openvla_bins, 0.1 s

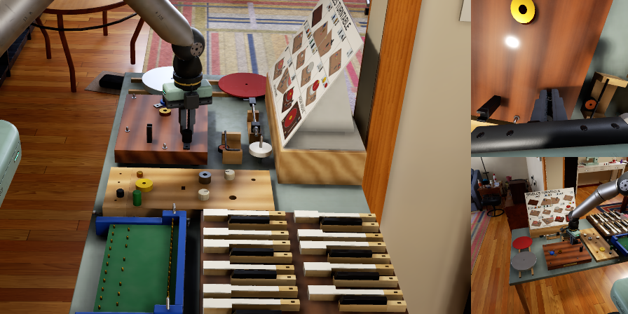R -119 -68 1756, -5 86 51, 94 -13 31, 7. Base. Camera 1673, 5 -86 -51

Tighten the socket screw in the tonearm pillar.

129 128 127 127 167 152 0 128 128 128
